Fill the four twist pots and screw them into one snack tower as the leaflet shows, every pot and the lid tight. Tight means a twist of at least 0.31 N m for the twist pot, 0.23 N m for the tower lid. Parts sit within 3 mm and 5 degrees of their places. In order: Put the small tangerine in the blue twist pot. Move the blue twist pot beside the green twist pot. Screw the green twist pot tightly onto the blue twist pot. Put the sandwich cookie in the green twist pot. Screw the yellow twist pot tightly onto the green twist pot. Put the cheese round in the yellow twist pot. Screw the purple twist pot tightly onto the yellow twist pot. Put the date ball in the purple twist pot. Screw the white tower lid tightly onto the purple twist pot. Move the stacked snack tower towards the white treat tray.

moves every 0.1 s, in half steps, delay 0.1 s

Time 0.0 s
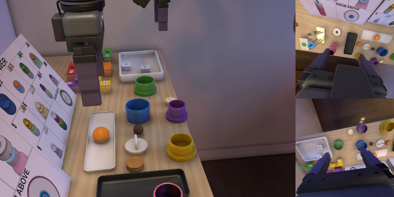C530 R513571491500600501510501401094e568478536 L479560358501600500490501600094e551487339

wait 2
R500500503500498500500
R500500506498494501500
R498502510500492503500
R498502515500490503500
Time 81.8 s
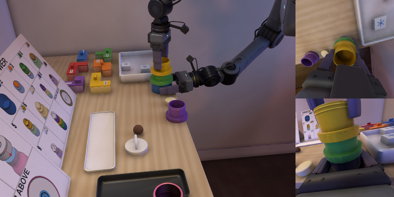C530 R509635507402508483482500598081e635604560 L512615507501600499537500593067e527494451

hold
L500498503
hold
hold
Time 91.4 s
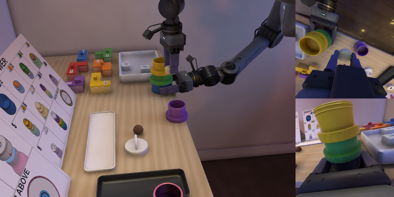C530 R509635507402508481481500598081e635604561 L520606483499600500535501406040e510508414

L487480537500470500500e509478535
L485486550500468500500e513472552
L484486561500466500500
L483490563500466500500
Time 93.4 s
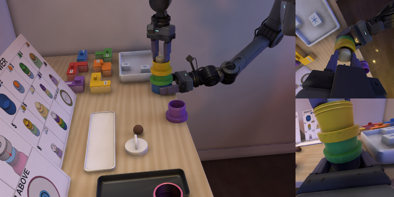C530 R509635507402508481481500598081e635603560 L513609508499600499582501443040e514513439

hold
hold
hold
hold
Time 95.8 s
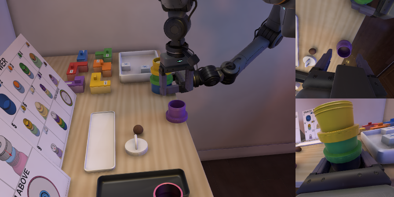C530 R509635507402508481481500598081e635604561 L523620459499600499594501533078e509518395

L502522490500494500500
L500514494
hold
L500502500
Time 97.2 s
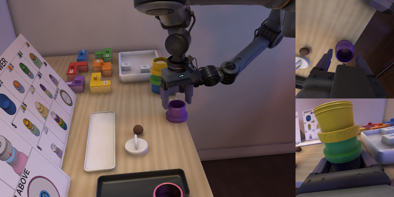C530 R509635507402508481481500598081e635604561 L523631458500600499593501537072e508525396

L500514500e500502506
Re499496498
hold
hold
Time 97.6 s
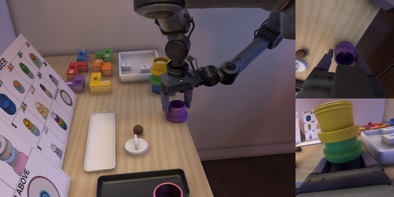C530 R509635507402509481481500598081e635605561 L523634458500600498593501537072e508525397

hold
L500500500500500500496
hold
hold
hold
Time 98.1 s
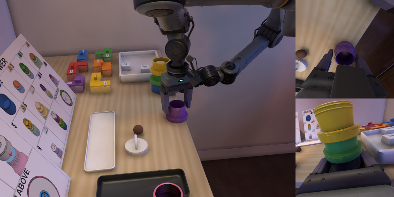C530 R508635507402508481481500598081e635604561 L523634458500600498593501537072e508525397

L500498500500500500496
L500498500500500500496
L500500500500500500496
L502500499500500500496
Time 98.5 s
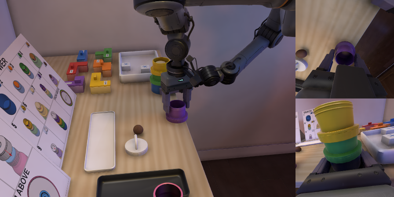C530 R509635507402508481481500598081e635604561 L523633458500600498593501537064e508525397

L502500499500500500496
L500500500500500500496
L500500500500500500496
hold
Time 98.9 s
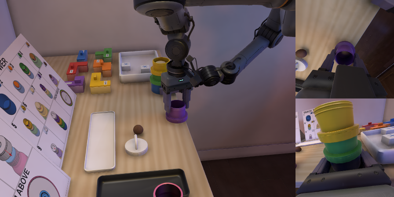C530 R509635507402508481481500598081e635604561 L523633458500600498593501537058e508525397

L500500500500500500496
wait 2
L500492500
L500482500
L498468501500496500500
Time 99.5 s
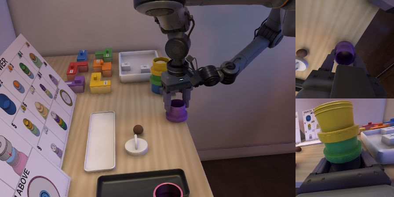C530 R509635507402508481481500598081e635604561 L523632458500600498593501537057e508525397

L497456503500492500500
L495446507500490500500
L497440508500488500500
L496434520500482500500
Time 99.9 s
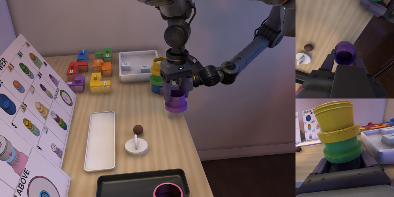C530 R509635507402508481481500598081e635604561 L522620459500600499590501544057e509518394

L497430530499478498500
L493430538499476498500e508442530
L491436542500474500500e510436536
L490450546500474500500
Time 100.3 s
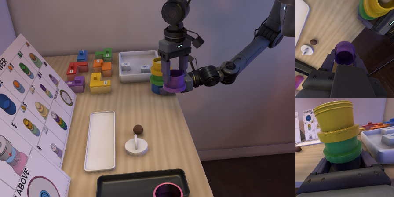C530 R509635507402508481481500598081e635604561 L521606465500600498581501558057e510510398

L489462552500474500500
L487466561500472500500
L485468571500472500500
L484478573500474500500
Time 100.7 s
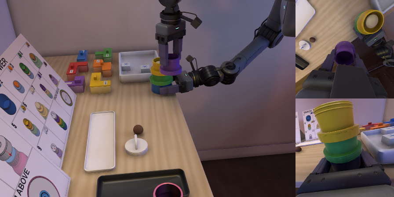C530 R509635507402508481481500598081e635604561 L518597480501600498565501576057e511503412

L484488570501474502500e507496563
L484498567501476502500
L483504565500478500500
L484506564500478500500
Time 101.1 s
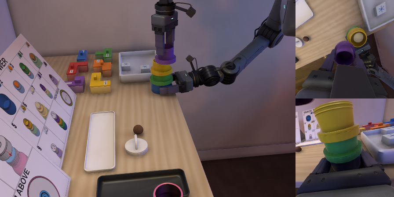C530 R509635507402508481481500598081e635603560 L515595493501600498552501586057e512503422

L486506557501482502500
L491508542501486502500
L495510528501490502500
L497514518500494500500
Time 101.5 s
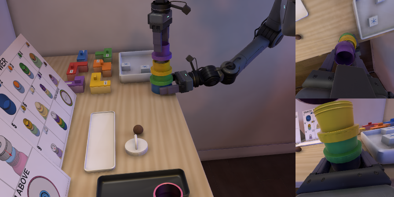C530 R509635507402508481481500598081e635604560 L513597504501600499540501592057e514506434

L498514513500496500500
L501512507
L503510503
Le501496502
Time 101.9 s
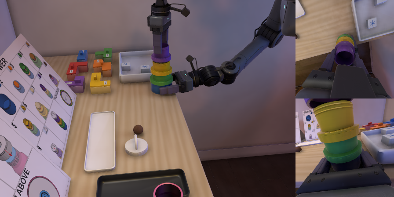C530 R509635507402508481481500598081e635604560 L512600507501600499537501593057e515508437

hold
hold
hold
L498502501
L498504501
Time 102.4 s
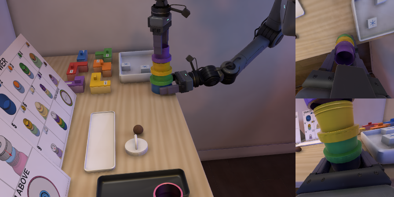C530 R509635507402508481481500598081e635603560 L513600507501600499538501593057e515508438

L498506501
L500508500
L500508500
L499510498
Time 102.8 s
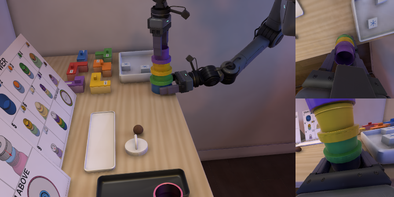C530 R509635507402508481481500598081e635603560 L512602507501600499538501593057e515508438

L499508498
L500506500
L498502501500498500500
hold
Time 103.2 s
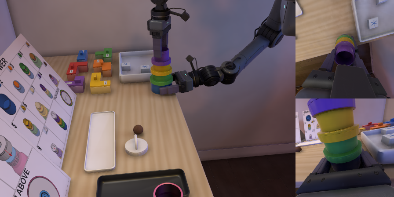C530 R509635507402508481481500598081e635603560 L512603507501600499538501593057e515509438

L500502500
hold
hold
L500504500500518500500
L500504500500540500500
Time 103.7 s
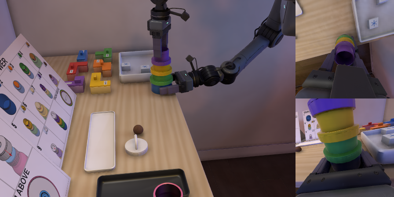C530 R509635507402508481481500598081e635603561 L512603507501600499539501592057e515510438

L500504500500556500500
L500504500500568500500e508480503
L500504500500572500500
L500504500500572500500
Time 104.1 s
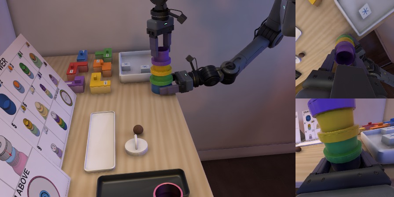C530 R509635507402509481481500598081e635604561 L512603507501600498575501566057e516507439

L500504500500574500500
L500504500500574500500e508478506
L500504500500572500500
L500502500501572502500
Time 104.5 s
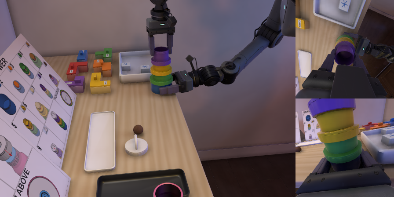C530 R508635507402509481481500598081e635604561 L512603508500600499599500516057e518503440

L500502500501574502500
L500502500500574500500e512478508
L500502500500572500500
L500502500500572500500
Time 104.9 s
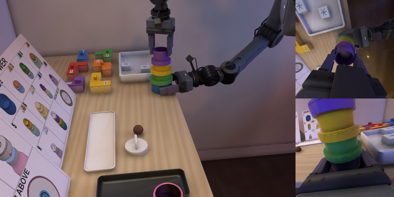C530 R508635507402509481481500598081e635603560 L512604508499600499592500461057e520498441

L502502499500572500500
L500502497501572502500e516476510
L499502498500572500500
L500502500498572501500
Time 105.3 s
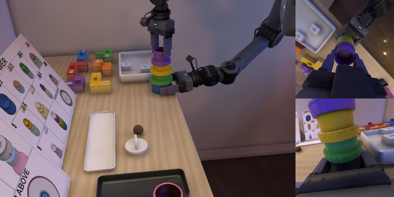C530 R508635507402509481481499598081e635604560 L513604508499600500557501418057e523494442

L500502500498570501500e509492508
L497502500500570500500
L497500500500572500500e500500500
L500500500500572503500e497504500
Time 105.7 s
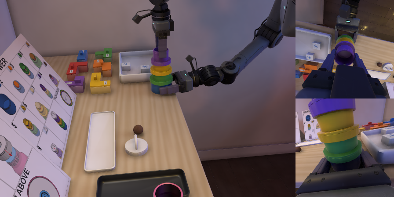C530 R508635507402509481481500598081e635604561 L513604508500600501506501400057e525491444

L498502501501572502500e498502501
L498502501500572500500e501500502
L498500501501572502500
L500500500501572502500e500498500
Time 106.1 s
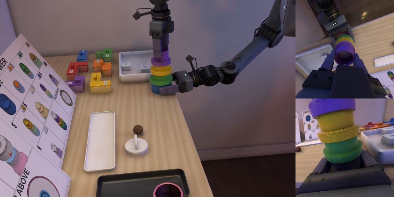C530 R508635507402509481481500598081e635604561 L514604508500600501452501412057e525491444

L500500500500572500500
L498500501500572500500e499502498
L498500501501572502500
L498500501501570502500e499504498
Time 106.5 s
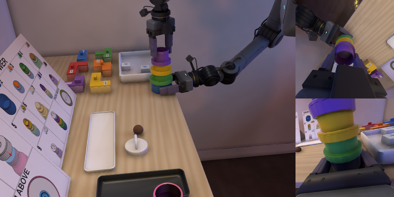C530 R508635507402509481481500598081e635604560 L514604508500600501413501451057e525491444

L498500501500572500500
L498500501500572500500e497502500
L498500501501572502500
L498502501501572502500e496504498
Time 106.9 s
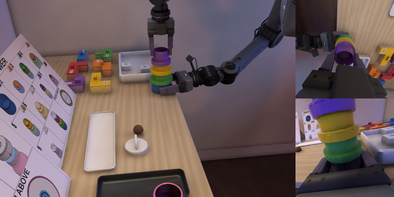C530 R508635507402509481481500598081e635604560 L514604507501600501401501512057e525491445

L498502501500572500500
L500502500500572500500e499504498
L501502502501572502500
L500500503501570502500e497502500
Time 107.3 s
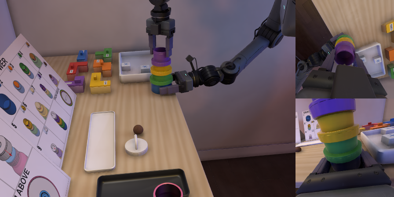C530 R508635507402508481481500598081e635604560 L513604507502600500418501557057e525491444

L500500503500572500500
L498502501500572500500e501500502
L498502501501572502500e500502500
L501502502501572502500
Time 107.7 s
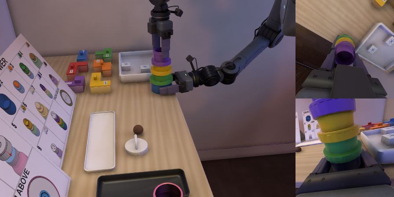C530 R509635507402508481481500598081e635604560 L513604507502600499460501592057e525491445

L501500502500572500500
L500500500500570500500
L500500500500562500500
L500500500500552500500
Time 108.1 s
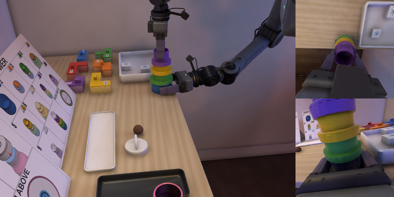C530 R509635507402508481481500598081e635604560 L512604507501600499513501599057e528488447

L502498499500542500500
L502498499500532500500
L500500500500518500500
hold
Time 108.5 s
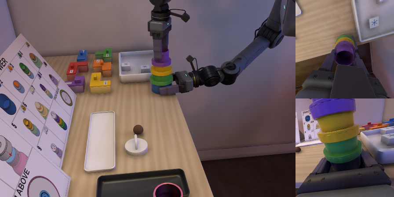C530 R509635507402508482482500598081e635604560 L512604507501600499539501592057e530486448

hold
L500500500500500500514
L500500500500500500513
hold
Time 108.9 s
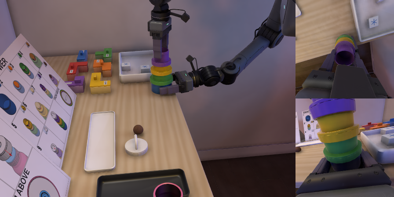C530 R509635507402508481481500598081e635604560 L512604507501600499540501592057e530486448

L500500500500502500500
hold
hold
L500500500500494500500
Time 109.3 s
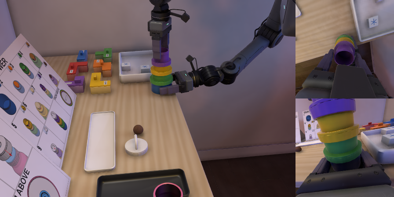C530 R509635507402508481481500598081e635604561 L512604507501600499540501592070e530486448

L500500500500458500500
L500500500500418500500
L500500500500404500500
L498500501500402500500
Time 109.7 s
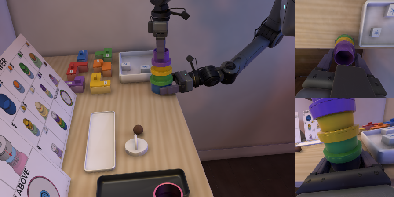C530 R509635507402508481481500598081e635604561 L513604507501600499499501600070e528488446

L501500502500402500500
L500500500500402500500
L500500500500402500500
L498500501500408500500
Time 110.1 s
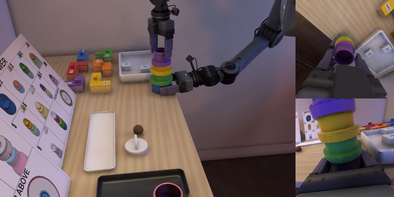C530 R509635507402508481481500598081e635604561 L513604507501600501424501565070e521496442

L501500502500444500500
L500500500500482500500
hold
L500500500500500500500
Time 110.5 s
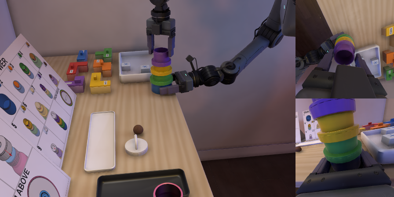C530 R509635507402508481481500598081e635604561 L514604507501600501410501543070e520498441

L500500500500500500496
hold
hold
hold
L500500500500500500496
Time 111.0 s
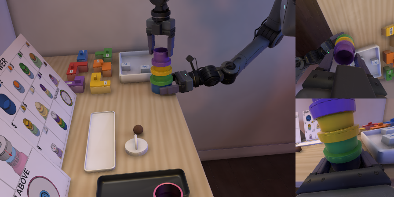C530 R509635507402508481481500598081e635604561 L514604507501600501410501543066e520498441

hold
L500500500500500500496
hold
L500500500500500500496
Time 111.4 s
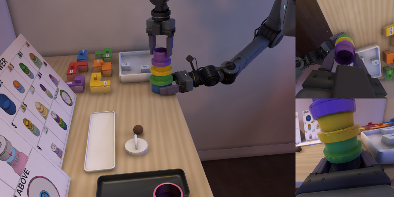C530 R509635507402508481481500598081e635604561 L514604507501600501410501543058e520498441

hold
hold
hold
L498500501500512500496
L498500501500528500500
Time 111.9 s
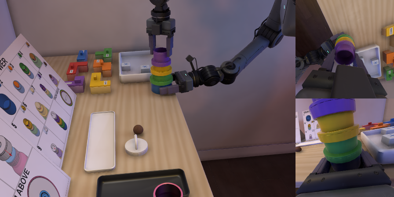C530 R509635507402509481481500598081e635604561 L514604507501600501410501544057e520498441

L500500500500540500500
L500502500500548500500
L500502500500554500500
L500502497500554500500
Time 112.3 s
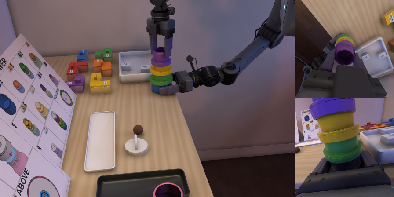C530 R508635507402509483483500599081e635604560 L513604507502600500427501568058e521496442

L500502497500546500500
L500502500500538503500
L500502500500530500500
L502502499500524500500
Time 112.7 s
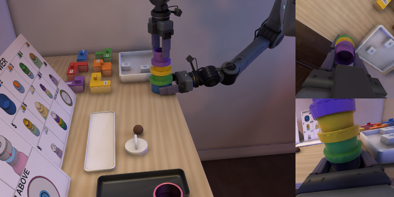C530 R508635507402508483483500599081e635604560 L513604507501600500451501587058e523494444

L502502499500516500500
hold
hold
L500502500500504500517
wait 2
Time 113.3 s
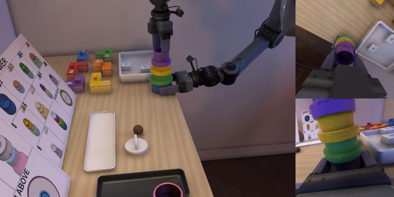C530 R508635507402508483483500598081e635604560 L513604507501600500458501591057e524493444

hold
hold
L500498500
hold
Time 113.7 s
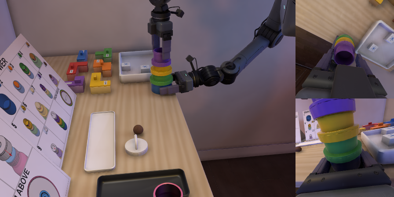C530 R509635507402508481481500598081e635604561 L513605507501600500459501591074e524493444

hold
hold
L500492500500498500500
L502482499500494500500
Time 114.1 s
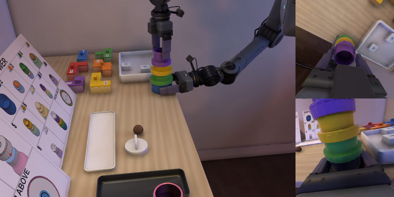C530 R509635507402508481481500598081e635604561 L513604507501600500459501591074e524493444

L502474499500490500500
L500472497500486500503
L496472490500480500500
L494476481500474500496
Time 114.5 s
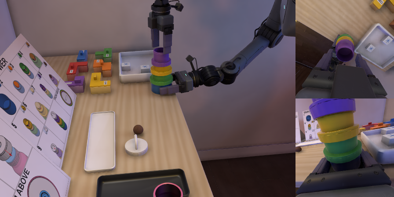C530 R509635507402508481481500598081e635604561 L513598505501600500449500586074e524489441

L490482464500468500500e493486464
L485488447500466500500
L483496441500466500496
L481504442499466498496
